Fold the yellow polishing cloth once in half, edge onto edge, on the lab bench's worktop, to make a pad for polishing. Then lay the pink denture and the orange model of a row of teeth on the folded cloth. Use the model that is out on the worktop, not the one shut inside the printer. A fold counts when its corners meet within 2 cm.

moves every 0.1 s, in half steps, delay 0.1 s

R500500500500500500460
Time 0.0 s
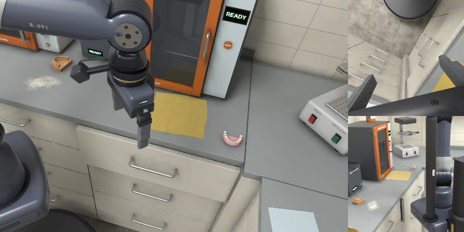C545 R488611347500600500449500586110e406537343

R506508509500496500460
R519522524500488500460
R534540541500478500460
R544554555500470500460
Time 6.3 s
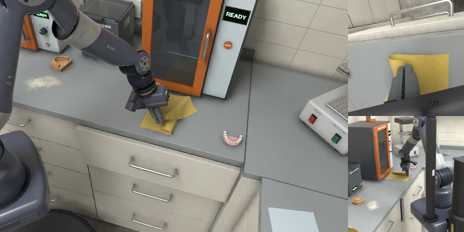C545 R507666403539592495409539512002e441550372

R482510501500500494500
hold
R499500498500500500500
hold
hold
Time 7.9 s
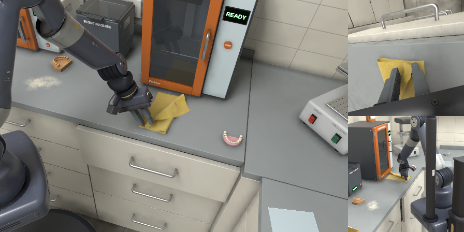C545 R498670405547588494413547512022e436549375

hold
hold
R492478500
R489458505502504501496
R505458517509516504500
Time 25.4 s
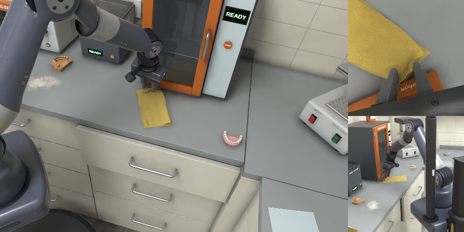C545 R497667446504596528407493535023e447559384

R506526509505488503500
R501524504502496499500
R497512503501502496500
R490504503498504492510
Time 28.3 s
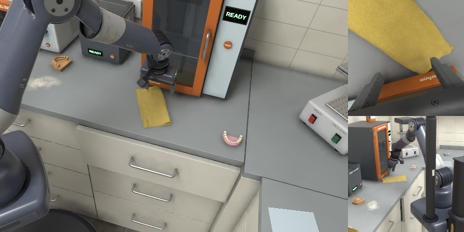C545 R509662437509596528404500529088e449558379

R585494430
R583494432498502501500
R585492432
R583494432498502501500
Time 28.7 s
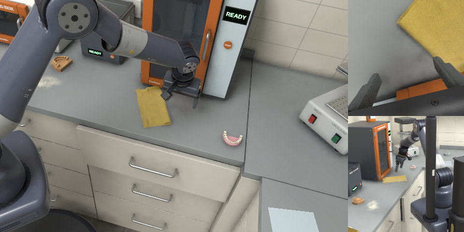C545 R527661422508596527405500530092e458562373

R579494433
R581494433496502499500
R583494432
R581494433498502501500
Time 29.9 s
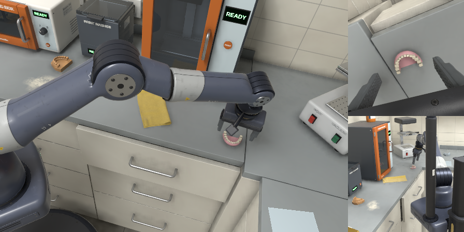C545 R567659390508597523405500532092e482584360

R498498501498500501500
hold
R502510506500496500500
R507526519502490499500
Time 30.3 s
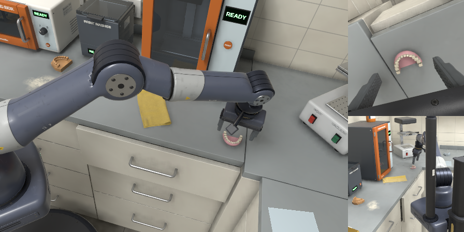C545 R567659390508597523405500532092e482585360

R509540527500488500500
R507546525500490500500
R503542518
R501538510
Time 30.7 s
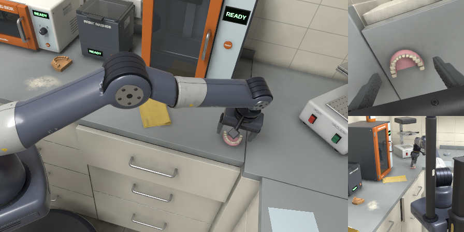C545 R569668395505597523403499524092e485593363

R500528506
R501512502
hold
R498498499500498500500
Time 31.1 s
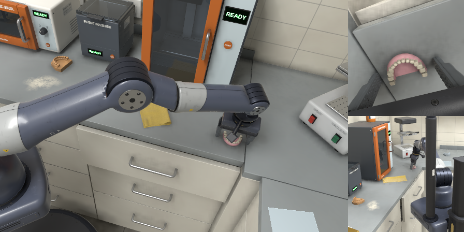C545 R570673397506597524403500524092e486597364

R498498499500498500460
R498500501500500500460
R498500501500500500460
R498498499500500500460
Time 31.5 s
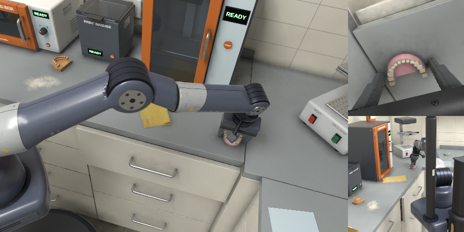C545 R570673397505597524403500524073e486597364

R498496499500500500460
R499498498499500498490
R500498500499500498490
R498498501500500500490
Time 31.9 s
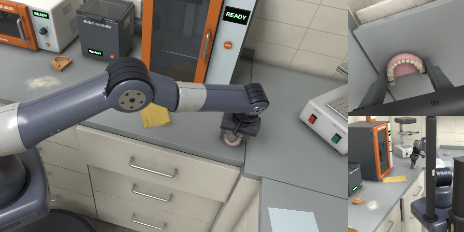C545 R570673397506597523403500524063e486597364

hold
hold
R498498499
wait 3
R494472500
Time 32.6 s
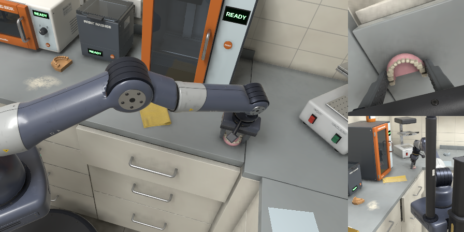C545 R570673397506597523403500524063e486597364

R482450503500504500500
R454444512500512500500
R425458522500522500500
R406472529500528500500
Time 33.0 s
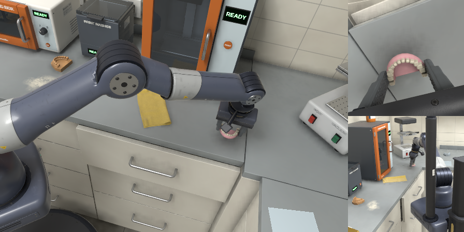C545 R563664399507597523405500530063e482587364

R401488531500530500500
R399498531500532500500
R399498531501532502500
R399496531499532502500
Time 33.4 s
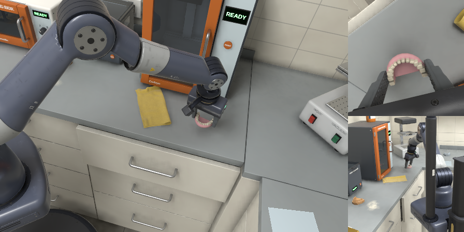C545 R542662406513597521414501551063e467567367

R399498531499532502500
R399498531500532500500
R399498531500532500500
R406502527501528502500
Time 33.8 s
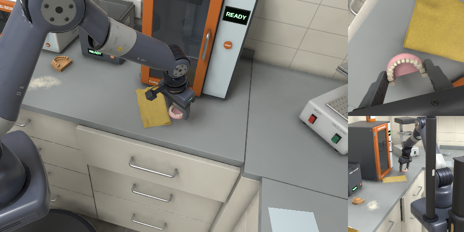C545 R520662413518597517429501571063e452556370

R421512523501524502500
R446530515500516500500
R473544507
R488542501
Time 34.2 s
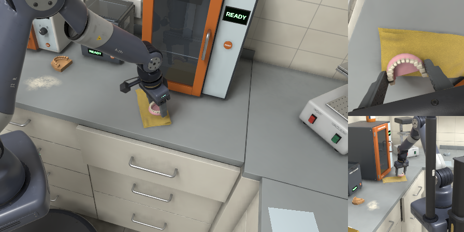C545 R505667418520597514441501581063e444552373

R496528499500500500514
R498514499
hold
hold
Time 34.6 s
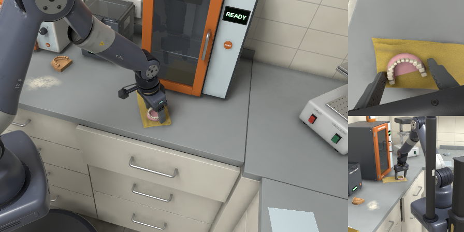C545 R504672419520597514441501581077e446555376

hold
hold
R497472497
R491448498502500499515
R471440508502496499500
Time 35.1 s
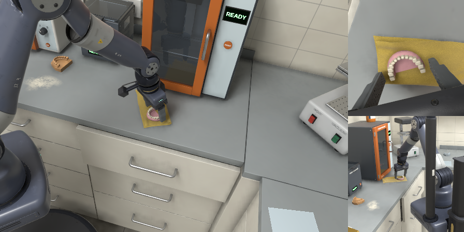C545 R504668418520597514441501581077e445553375

R446444521502492499500
R423464535502488499500
R411488545502486499500
R405498548502484499500
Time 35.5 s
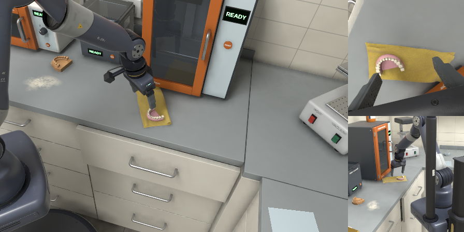C545 R491659424520597517435500576092e435547371

R407498548502484499500
R405498548502484499500
R403498549504484499500
R405500548504486499500
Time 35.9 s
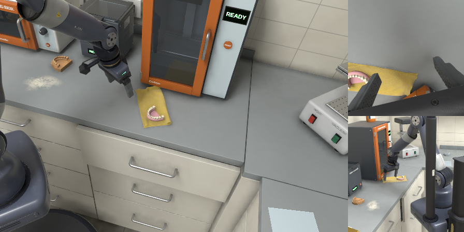C545 R470659436519596520427500568092e426545374

R405498548504486499500
R407498548502484499500
R405498548502484499500
R403500549502484499500
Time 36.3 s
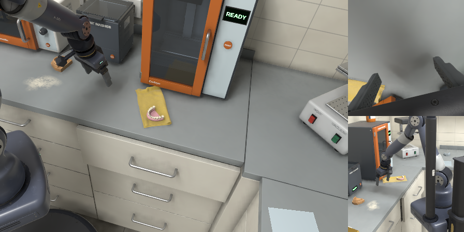C545 R450659447517596524420500559092e418544376

R403498549504484499500
R405498548504484499500
R405498548504484499500
R405500548502484501500
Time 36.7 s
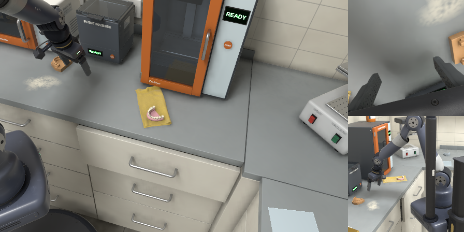C545 R428659458516595528413500549092e410545381

R407498548502484501500
R412498544502486499500
R424498539504488499500
R443500528502490499500
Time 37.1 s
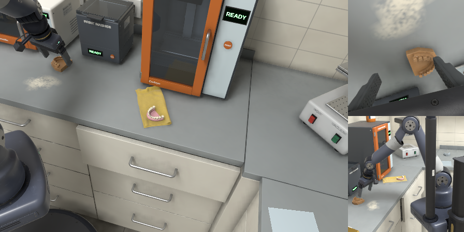C545 R409659468514594530408500540092e403548387

R465498516502492499500
R484498509
hold
hold
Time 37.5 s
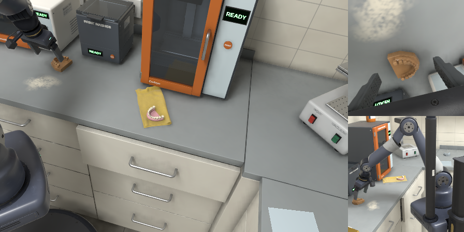C545 R402659472513594532407501535092e399549389

hold
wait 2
R503498497
hold
hold
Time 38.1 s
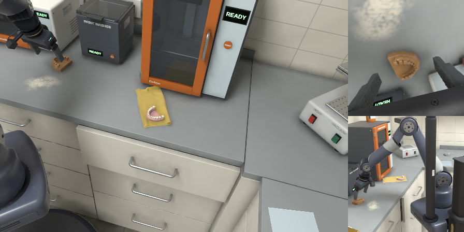C545 R402659472512594532407500536092e399549389

hold
R510516516500502500500
R519534532
R520542534
R516542527
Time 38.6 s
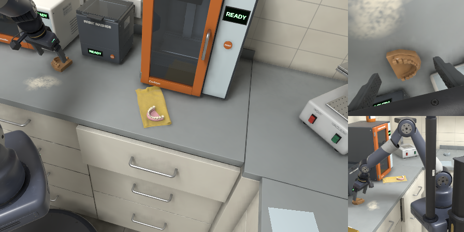C545 R404662476513594532407500536092e400552394

R511540518
R507534512
R503520505
hold
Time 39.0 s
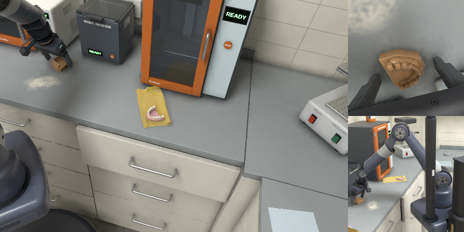C545 R407671481513594532407500536092e401558401

hold
R499498498500502500460
R499498498500502500460
R499498498500500500460
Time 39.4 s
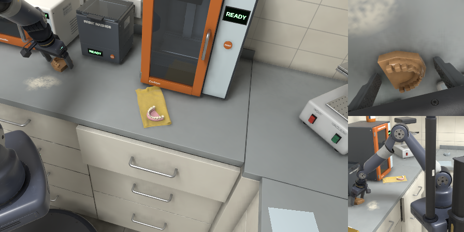C545 R407672481513594532407500537088e401558402

R501498498500500500460
R502498499500500500460
R500498500501500502490
R499498498501500502490
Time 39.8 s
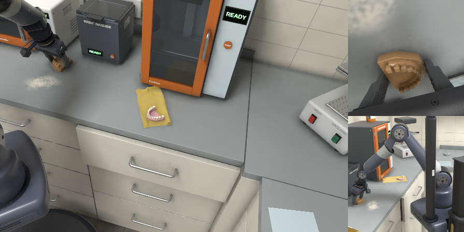C545 R407672481513594532407500537063e401559402

R501498498500500500490
hold
hold
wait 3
R500476492
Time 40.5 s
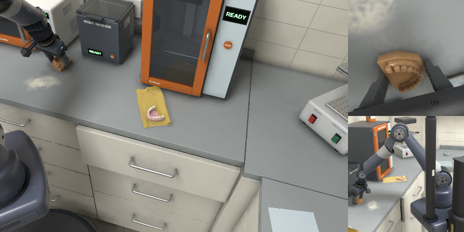C545 R407672481513594531407500537062e401559402

R505452486
R531446475500506500500
R561458465500512500500
R582476459500514500500
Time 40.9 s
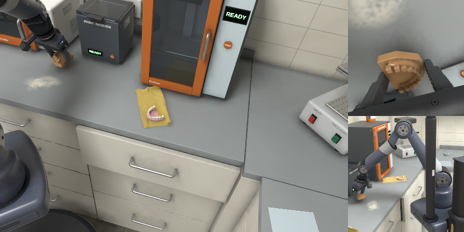C545 R411663477513594531408500540062e402554396

R592490459500514500500
R597498459500516500500
R595498462499516498500
R597498459499516498500
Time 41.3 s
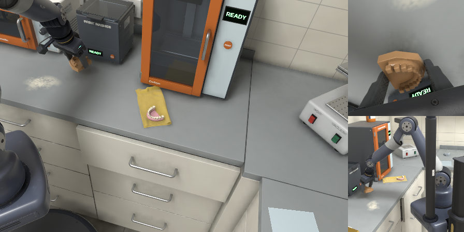C545 R431662469516594530413499550062e410550390

R595496460500516500500
R597498459500518500500
R597498459499518498500
R597498459499516498500
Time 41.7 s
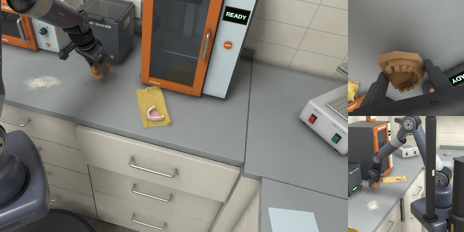C545 R452661460520594527420500560062e418549387

R595498460500516500500
R596498458500516500500
R596498458499516498500
R595498460499516498500
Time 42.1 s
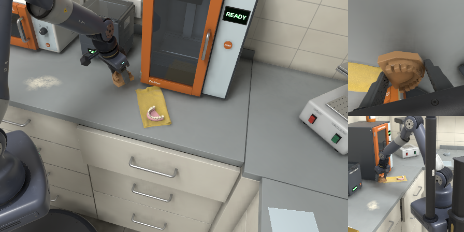C545 R473661451523594524428500569062e426550384

R591500461500516500500
R583508463500514500500
R572516468501512498500
R544530480
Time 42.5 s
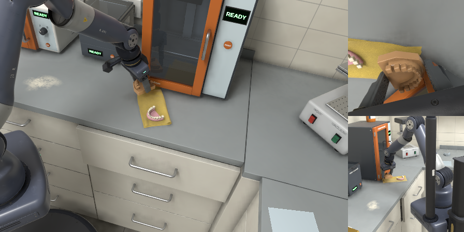C545 R493663443526594522436500577062e435552382

R520540488
R507538494500502500500
R501528498500502500514
R499512498
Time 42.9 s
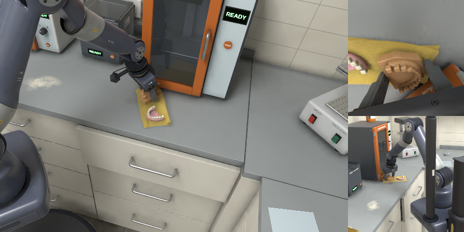C545 R497671441527594521438500579062e441556385

hold
hold
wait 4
R498498499
hold
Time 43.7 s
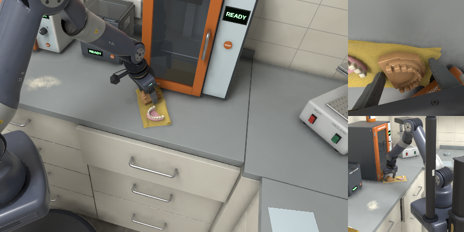C545 R497672441527594521438500579076e441557385

hold
hold
R497472497
R492444492
R486420479
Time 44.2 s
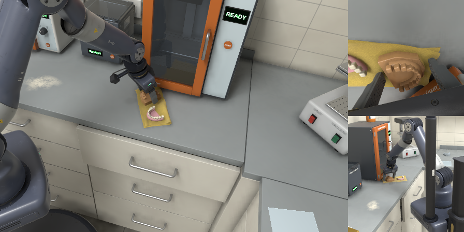C545 R497670441527594521438500579076e440556384

R483406467
R480404456
R478416450
R482432457
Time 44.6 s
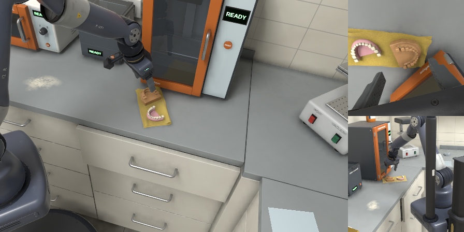C545 R493651435527594522438500579076e431546373

R488454470
R494478485
hold
hold
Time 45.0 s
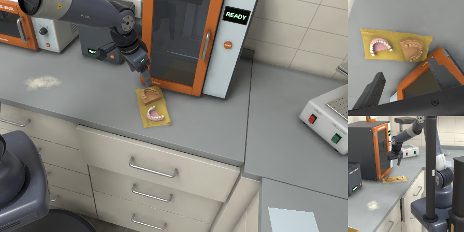C545 R490640429527594522438500579076e424542365

hold
hold
hold
hold
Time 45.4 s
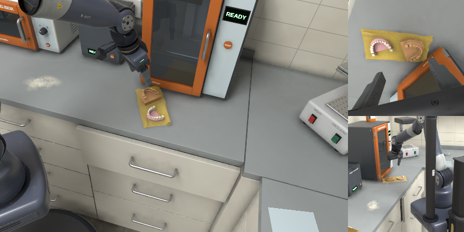C545 R490641429527594521438500579076e424542365

hold
hold
hold
hold
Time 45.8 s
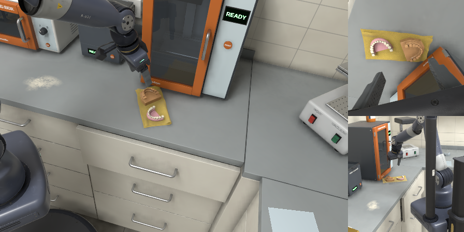C545 R490641429527594521438500579076e424542365

done
